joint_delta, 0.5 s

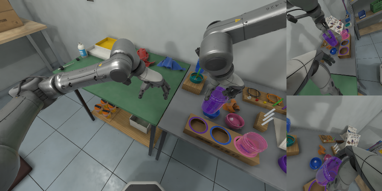R joints 120 66 -122 123 -89 90 -25, 459 -301 233, 2 -1 -100, 8 -100 1, 69, tips 12 9 134, 26 95 136, 7 94 135, -12 47 60. L joints 61 36 -52 126 74 -73 9, 495 -46 191, 0 0 -100, -9 100 0, 96, tips 9 5 134, 26 -107 135, 7 -107 136, -11 -43 71. Torso joints 731. Base. Camera 134 -1 607, 66 0 -75, 0 -100 0

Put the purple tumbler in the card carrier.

R428424495517501462644485t500518498i499494500m500489499r500499500 L500500500501499500501500t500500500i500500500m500500500r500500500 B500500500
